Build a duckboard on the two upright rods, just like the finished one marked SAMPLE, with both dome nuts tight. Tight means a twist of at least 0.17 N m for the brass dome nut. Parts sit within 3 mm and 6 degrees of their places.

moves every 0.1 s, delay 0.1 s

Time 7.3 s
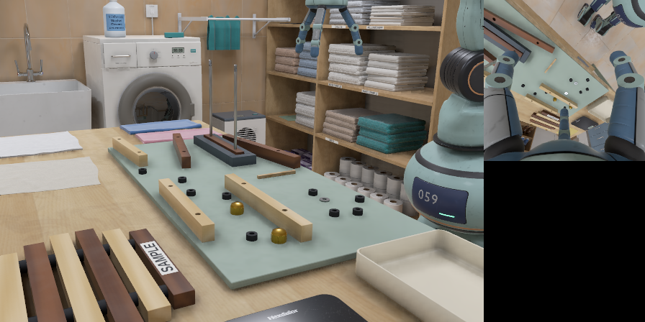C516 R546513537500600500560500420142t500418647i571541647m429541647e631433539

hold
B501498500
B503494500
B505488500
B508482500
B511477500
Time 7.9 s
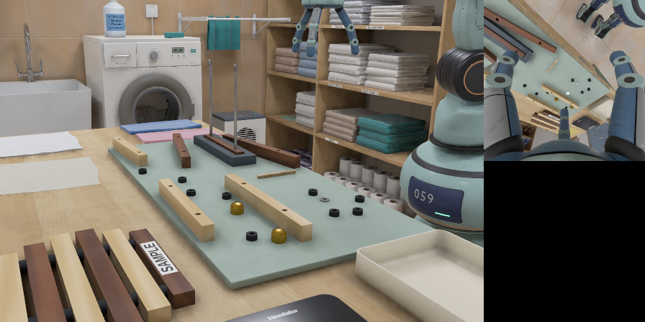C516 R543513539500600500560500420142t500418647i571541647m429541647e629433540

B513473500
B514469500
B515467500
B516465500
B517465500
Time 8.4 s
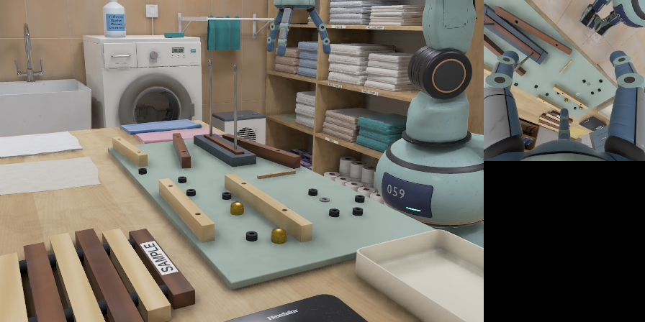C516 R527513547500600500560500420142t500418647i571541647m429541647e614433548

B517465500
B515467500
B514470500
B513473500
B511477500
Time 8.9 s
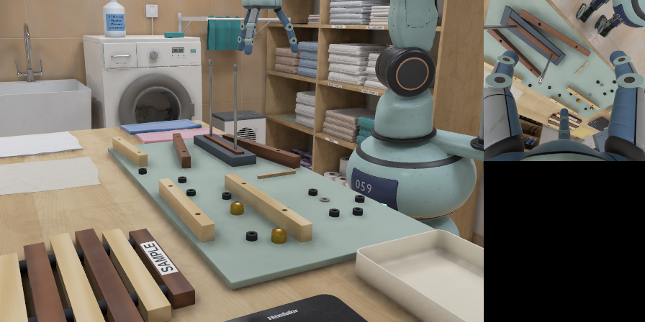C516 R510513557500600500560500420142t500418647i571541647m429541647e596433558

B508482500
B505487500
B503493500
hold
hold
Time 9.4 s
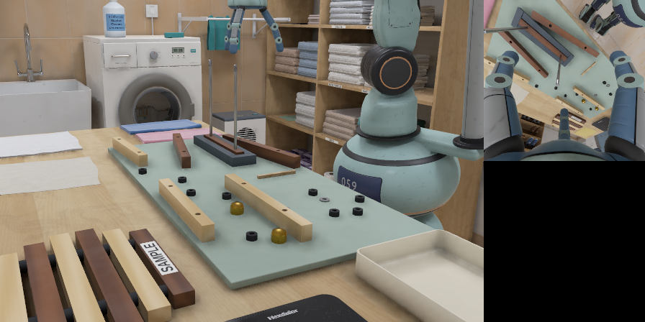C516 R502513561500600500560500420142t500418647i571541647m429541647e588433563

hold
hold
hold
hold
hold
R495494511500501500500t500505500i495497500m505497500
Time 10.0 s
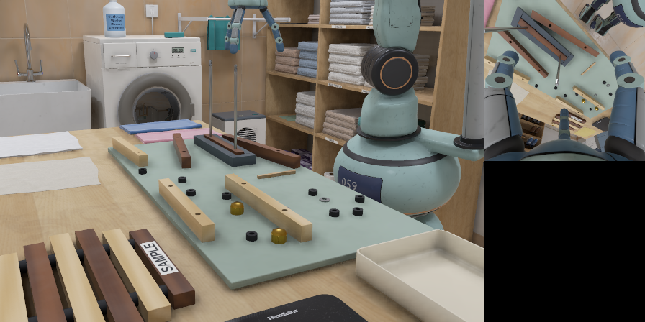C516 R502513560500600500560500420142t500418647i571541647m429541647e588433562

R489490524500502500500t500512500i490494500m510494500
R483493539500504500500t500511500i490494500m510494500
R479499550500505500500t500509499i491495499m509495499
R477505555500507500500t500506500i491495500m509495500
R476509555501508500500t500505500i490495500m510495500
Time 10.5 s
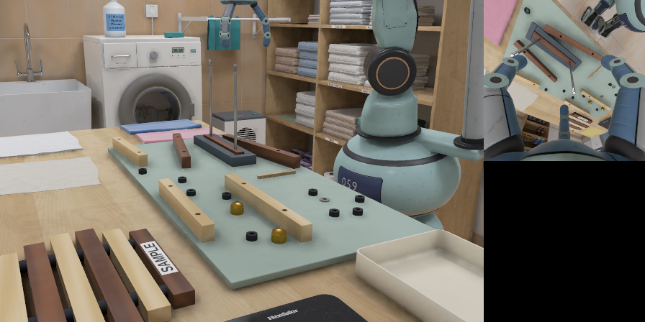C516 R496510576500600499556499417121t500431647i559534647m441534647e580434563

R477513554501508500500t500506500i490494500m510494500
R477518553501508500500t500507500i490494500m510494500
R478526550501507501500t500508500i490494500m510494500
R479534545501507501500t500508500i490494500m510494500
R485544533501506500500t500508500i490494500m510494500
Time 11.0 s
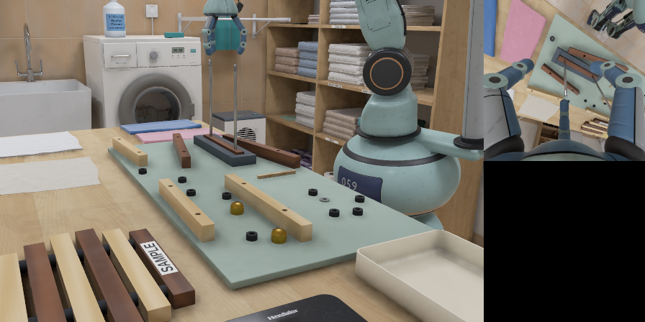C516 R483519605501600499543499410091t500441647i544525647m456525647e561439572

R491554521501504500500t500509500i490494500m510494500
R496559511t500509500i489494500m511494500
R499559504501501501500t500511500i489494500m511494500
R501558500t500512500i489494500m511494500
R501555498t500512500i495497500m505497500
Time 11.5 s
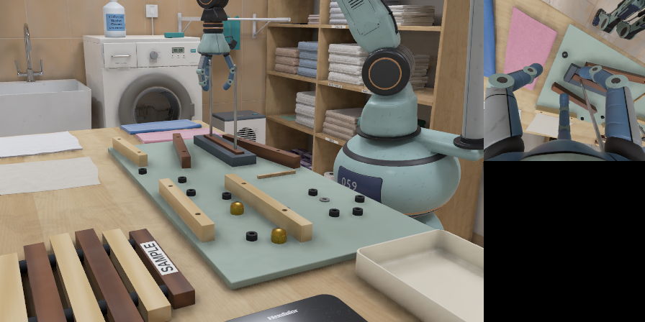C516 R479547616501600499537499407058t500456647i529516647m471516647e547446580

R501545498t500512500i495497500m505497500
R500533499t500513500
R500523499t500508497i488493495m512493495
R500514499t500504500i499499500m501499500
R500507499t500502501
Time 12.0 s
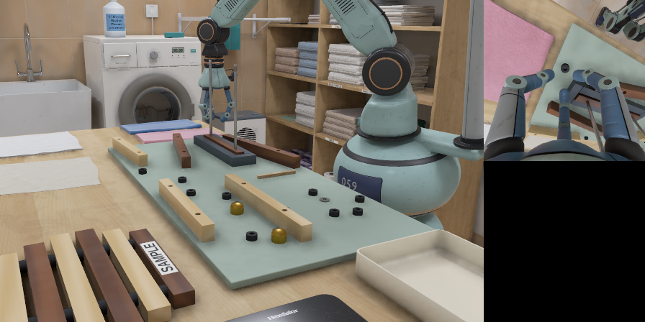C516 R479569615501600500537499407030t500475646i519511646m481511646e538452584

Rt500501501
hold
hold
hold
R500510499
R501519499
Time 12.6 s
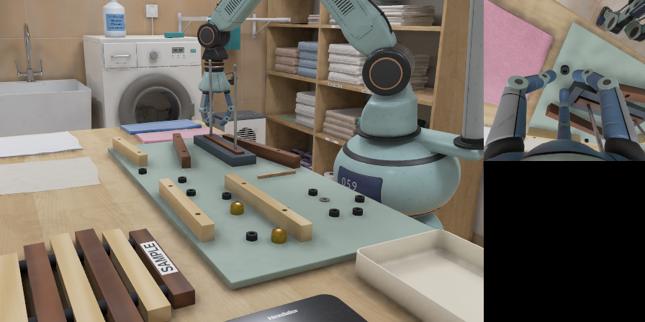C516 R479571615500600500537500407031t500476646i520511647m480511647e538453584

R501522499
R501518500
R501513500
R500508500
R500504500
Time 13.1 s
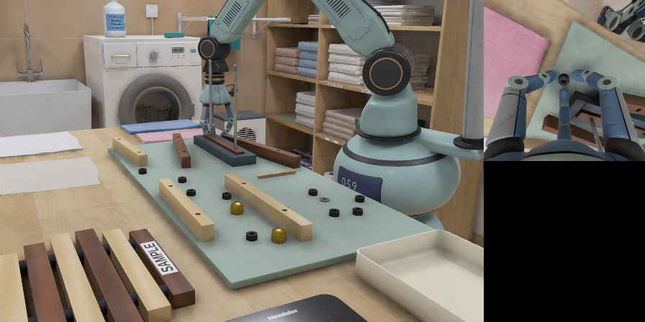C516 R479580615500600500537500407031t500476646i520511647m480511647e533457585

Rt500505500i495498500m505498500
hold
Rt500505500i495498500m505498500
Rt500505500i495497500m505497500
Rt500504500i495497500m505497500
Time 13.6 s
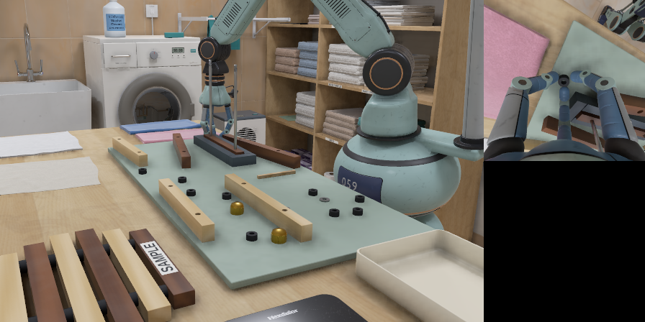C516 R479581615500600500537500407022t500481646i517510647m484510647e533457586

Rt500505500i495497500m505497500
Rt500501500i499499500m501499500
Rt500503498i495497497m505497497
Rt500506497i491495495m509495495
Rt500507497i490495495m509495495
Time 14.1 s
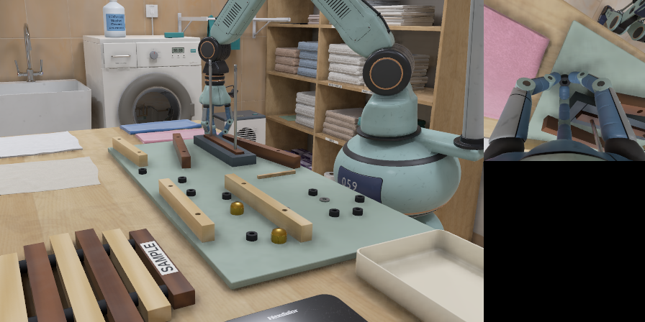C516 R479581615500600500537500407015t500485647i514508647m487508647e533457586

hold
R500500500
R499490500
R499477500
R499460500
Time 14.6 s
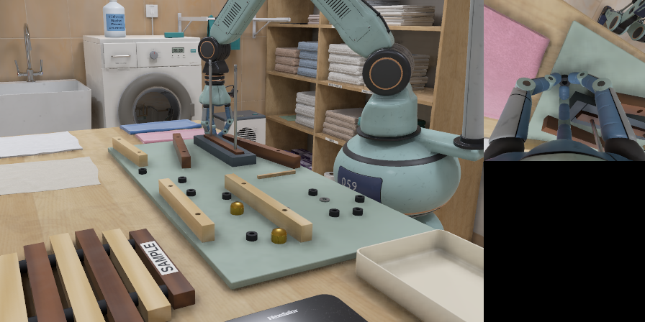C516 R479580615500600500537500407013t500486646i513508646m487507646e534456585

R500448499
R499440499
R499437499
R498435496
R498435490
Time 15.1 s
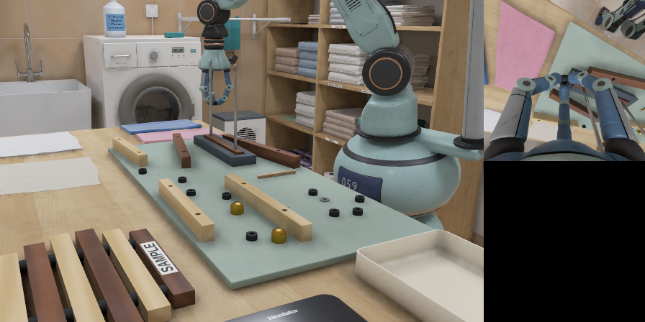C516 R479552614500600500537500407013t500486646i513508646m487507646e546446580

R498439480i492494495m509497496
R498444470
R497452462
R497463460
R498480465
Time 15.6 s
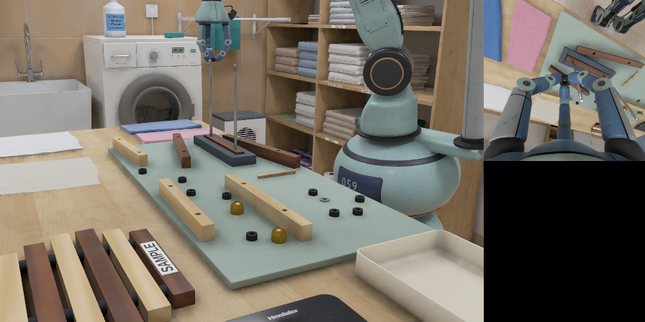C516 R478520602500600500537500407013t500486646i514507646m488508646e558440572

R498495473
R499506485
R500510495
R500507500
hold
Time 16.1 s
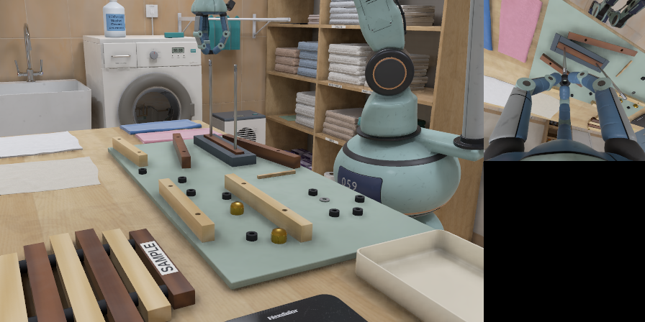C516 R477517590500600500537500407013t500486646i514507646m488508646e560439569

hold
hold
hold
R500503500t500506497i490496496m507495496
R500506500
R500508500
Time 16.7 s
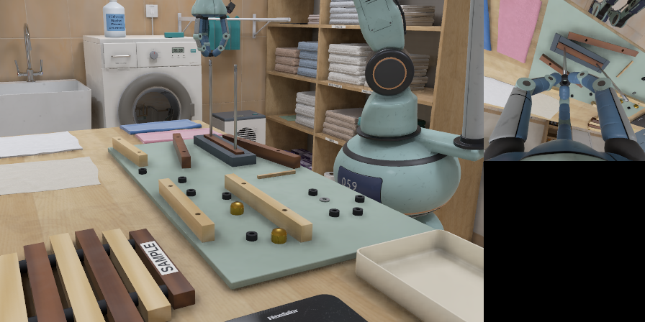C516 R477518590500600500537500407013t500486646i514508646m488507646e560439569

R500509500
R500508500
R500506500i492494495m509497496
hold
hold
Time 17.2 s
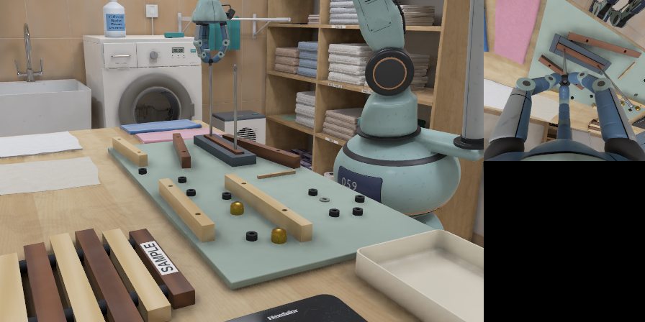C516 R477522590500600500537500407013t500486646i513508646m487507646e559440569

R500500500
hold
R500502500
R500512500
R500524500
R500532501
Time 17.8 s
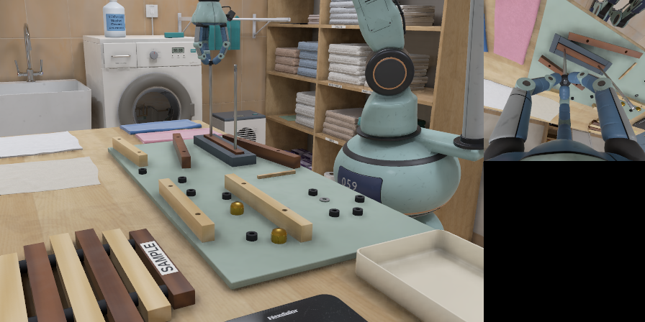C516 R477524590500600500537500407013t500486646i514507646m488508646e558440569

R500534501
R500530500
R500523500
R501515500
R501509500t500504498i493497497m506497497
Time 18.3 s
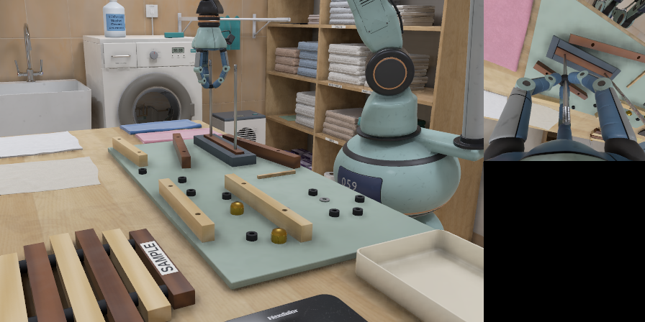C516 R477540590500600500537500407013t500486646i514507646m488508646e553442570

R500504500t500502499i498499499m502499499
Rt500499500i501500500m499501500
R500500500t500497500i503501500m497502500
Rt500495500i504502500m496502500
Rt500492500i506504500m493504500
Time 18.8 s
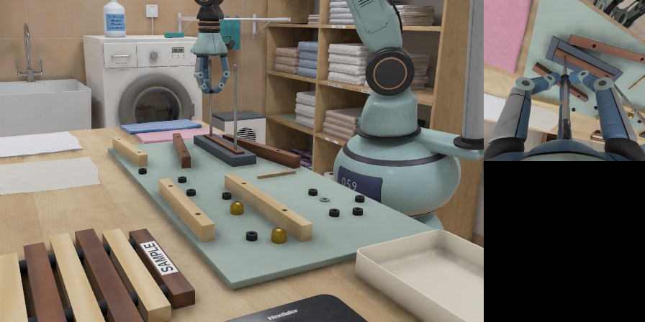C516 R477543590500600500537500407017t500484646i516508647m486508646e553442570

Rt500494500i504503500m495503500
hold
hold
hold
R500484500
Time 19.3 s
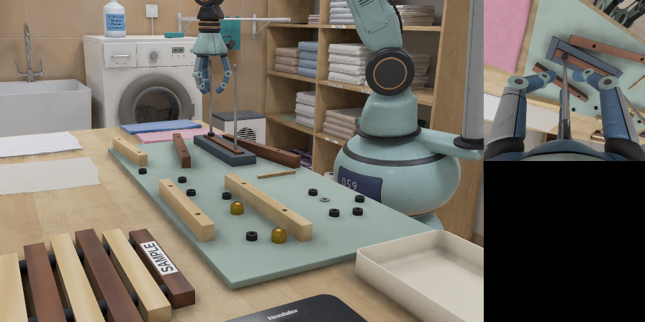C516 R477543590500600500537500407031t500477646i520512646m480512646e553442570

R500467500
R501453501
R500449501
R497457495500499500500
R492473486
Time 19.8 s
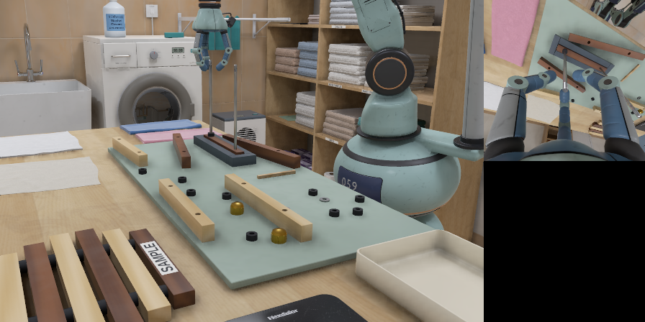C516 R477525591500600500537500407031t500477646i521512647m480512646e559440569

R483495471500498499500
R475513458500496499500
R472525452500495500500
R471530451500495500500
R473533451499494500500
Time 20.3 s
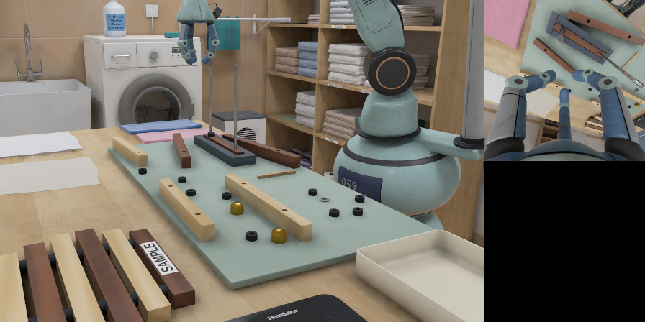C516 R468523574500600501542500409031t500477646i521512647m480512646e552443565

R474535451499494501500
R474535452499494501500
R474536453499493501500
R474539453499493501500
R475541455500494501500
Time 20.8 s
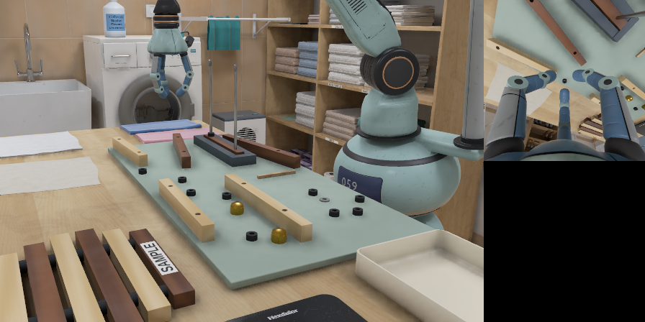C516 R454542547501600500552500415031t500477646i521512647m480512646e536454557

R476542459500495501500
R479541464499496501500
R485537474499497501500
R491531485
R496523493
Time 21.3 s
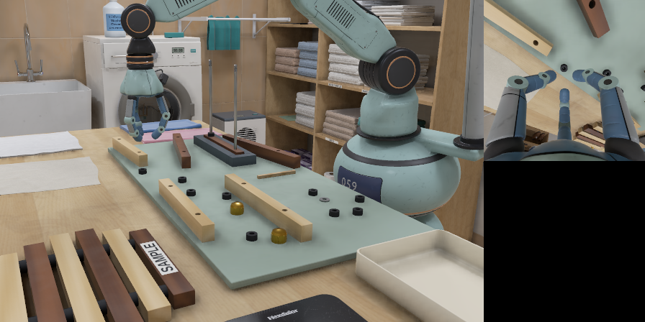C516 R442563527501600501560500420031t500477646i521512647m480512646e521471547

R499516498
R500508500
hold
hold
hold
hold
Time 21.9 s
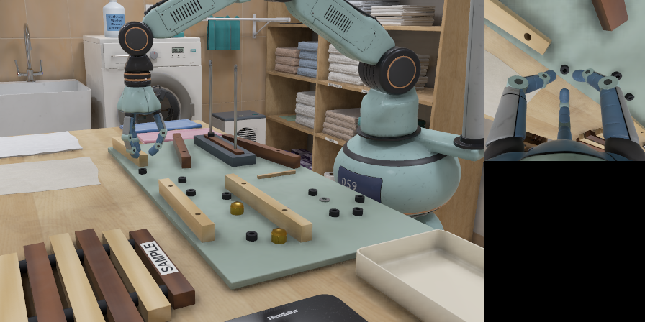C516 R441570525500600500560500420031t500477646i521512647m480512646e519475546

R500511500
R500521500
R500523499
R499520499
R500514500
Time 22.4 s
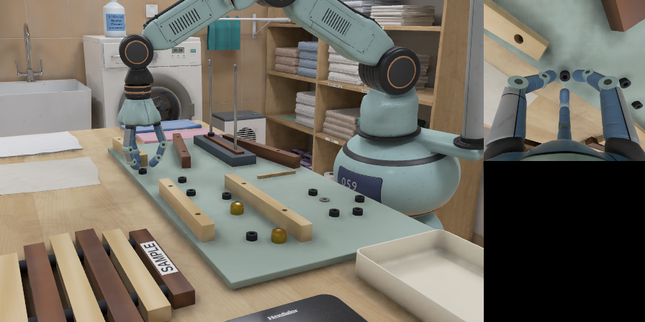C516 R441578525500600500560500420031t500477646i521512647m480512646e517478545

R500509500
R500504500
hold
Rt500504500i496498500m503498500
hold
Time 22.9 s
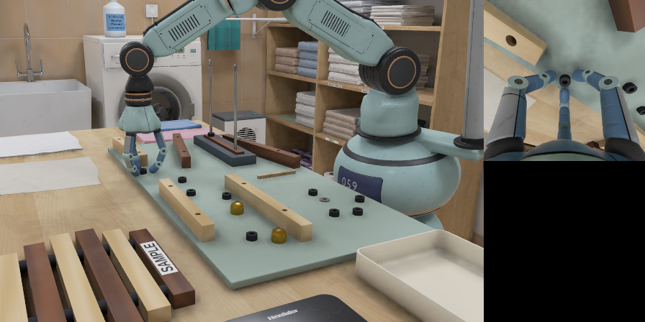C516 R441581525500600500560500420031t500477646i521512646m480512646e516480545

Rt500504500
R500502500t500504500i496498500m503498500
Rt500504500m503498500
Rt500504500i496498500m503498500
Rt500504500m503498500
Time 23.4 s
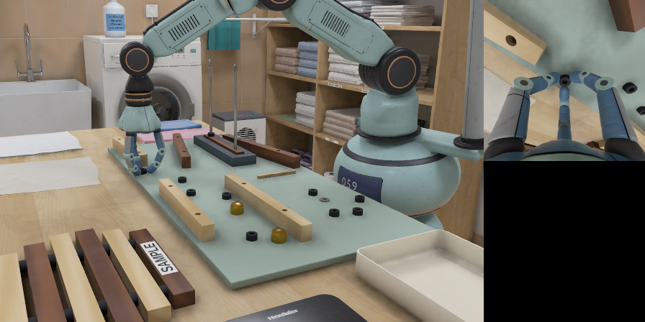C516 R441581525500600500560500420019t500484646i516509646m484509646e516480545

R500500500t500504500i496498500m503498500
R501490500t500499500i501500500m503498500
R502476500t500501499i498499499m501499499
R506460502t500505498i494496497m505497497
R511448506t500507497i492495496m506496496
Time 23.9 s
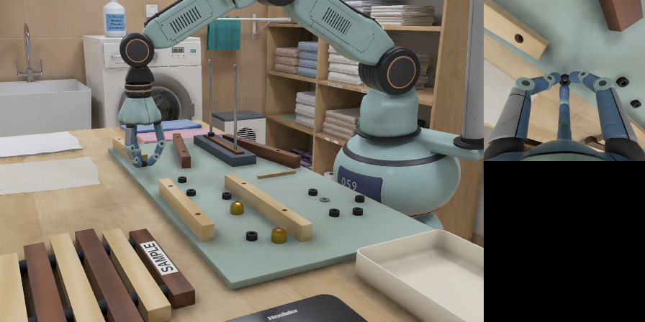C516 R442574525500600500560500420016t500485646i515508646m487508646e518477545

R520444512t500505498i493496497m505497498
R528445516t500505497i493496496m506497497
R535445520t500506497i492495496m507497497
R540449522m507496496
R543452523
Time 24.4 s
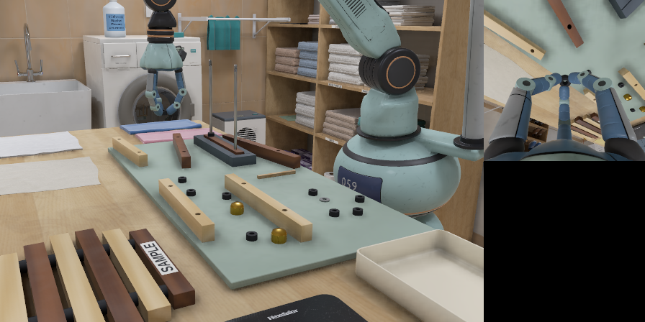C516 R456544533499600500560501420014t500486646i514508646m487507646e534457551

R544455524
R546459525m507497497
R548461526
R548465526
R546471524
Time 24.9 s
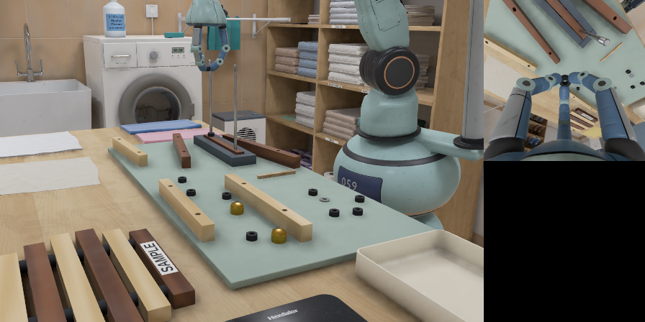C516 R480521547499600500560501420013t500486646i514508646m487507646e562439559

R537484519
R525498514
R513507507
R504511502
R501508500
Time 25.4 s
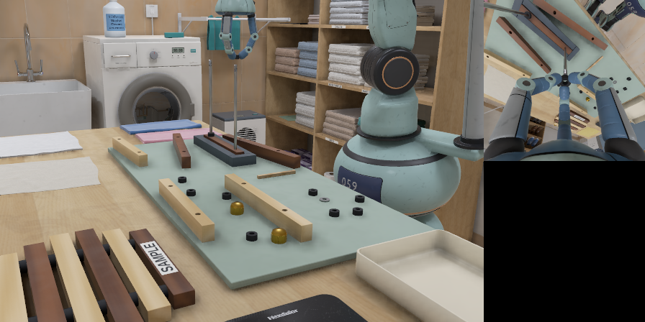C516 R495517554499600500560500420013t500486646i514508646m487507646e580434562

hold
hold
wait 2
R499501500
R500503500
R500505499
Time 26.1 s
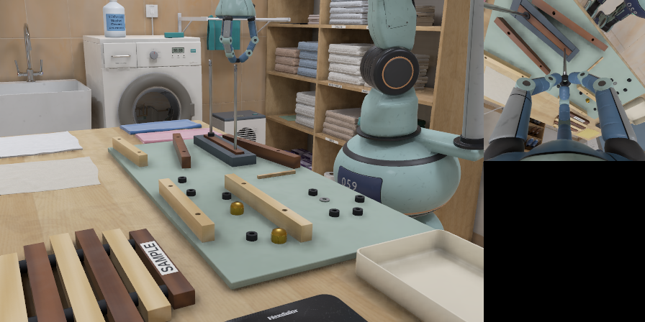C516 R495519555500600500560500420013t500486646i514508646m487507646e579434562

R500507499
R500507500
R501506500
hold
hold
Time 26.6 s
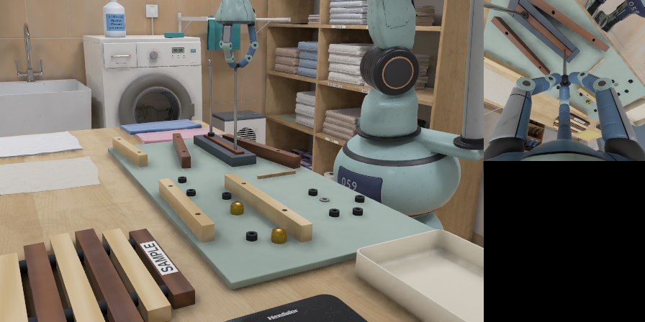C516 R495522554500600500560500420013t500486646i514508646m487507646e578435562

hold
R499512500i492494496
R499524500
R500532500
R501534501
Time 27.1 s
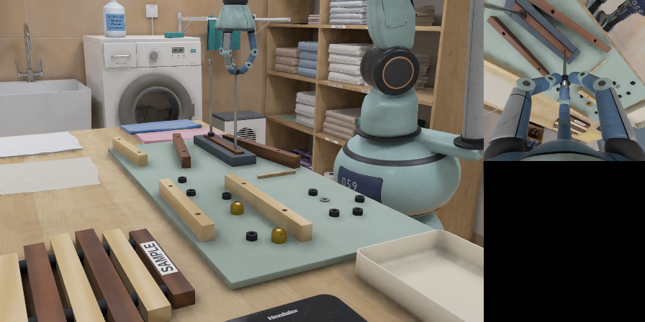C516 R495528554500600500560500420013t500486646i514508646m488507646e576435562

R501529501
R501522500
R500515500
R500509500t500504499i493496497m505497498
R500505500t500501499i498499499m502499499
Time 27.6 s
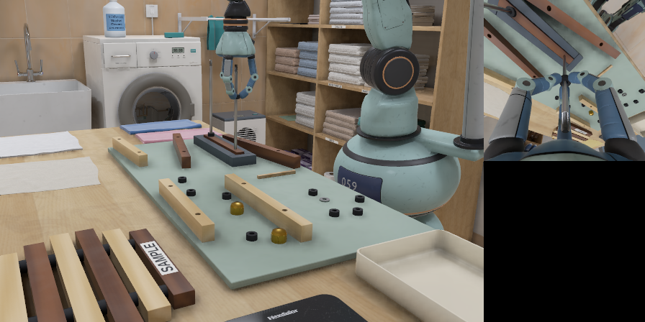C516 R495542554500600500560500420013t500486646i514508646m488507646e571436561

Rt500499500i501501500m499501500
Rt500497500i503502500m497502500
Rt500495500i504502500m496503500
Rt500492500i505503500m494504500
Rt500494500
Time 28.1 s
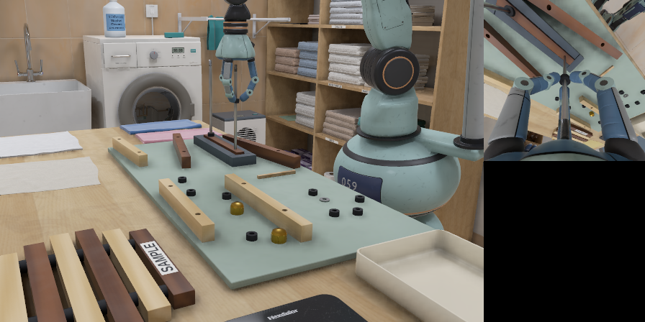C516 R495543554500600500560500420020t500483646i517509646m485509646e570436561

Rm497501501
hold
hold
Rm499500500
R500492500
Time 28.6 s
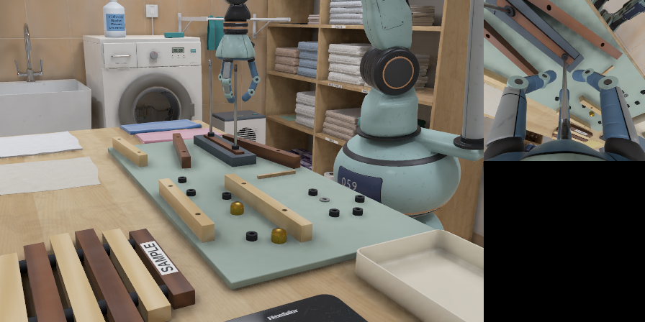C516 R495543554500600500560500420030t500477646i521512646m480511647e570436561

R499477501
R499461501
R499450500
R499452495500501499500t500494500i505503500m495503500
R497465488500503499500
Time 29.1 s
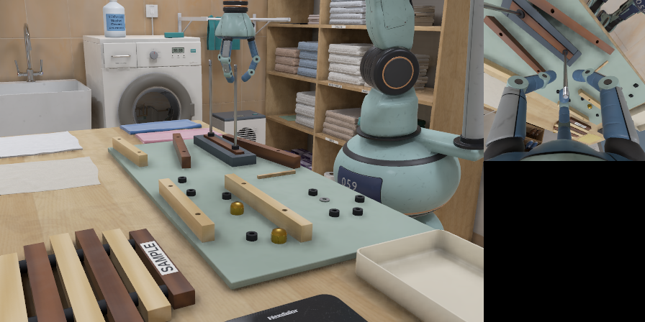C516 R495527555499600500560500420031t500477646i521512647m479512647e577435562

R493483474500508500500
R488501456500516500500
R485513445499523499500
R484519441499528500500
R484522441499532500500
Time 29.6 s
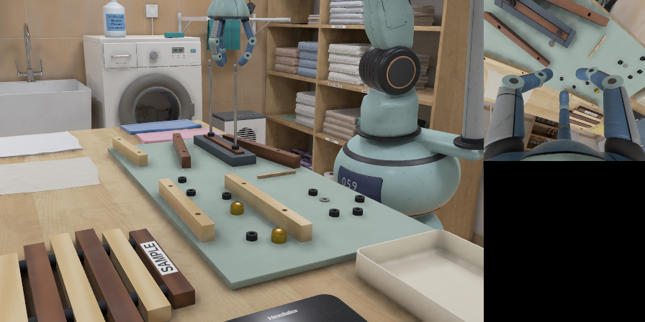C516 R491520537500600501540500408042t500471646i526514647m475514647e571436559

R486525441499535500500
R486527441499537501500
R485529441499539501500
R484531442499539500500
R484533443499538500500
